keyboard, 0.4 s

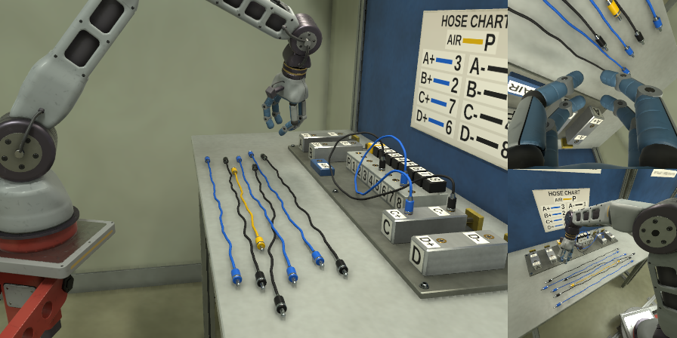R 72 268 1179, -16 92 35, -75 -34 57, 20, tips 18 -18 147, 18 18 146, -18 18 146, -18 -18 146. Base. Camera 402, 0 32 95, 100 0 0

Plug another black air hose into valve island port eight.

> a19 f16 w76 k8 q26 l11
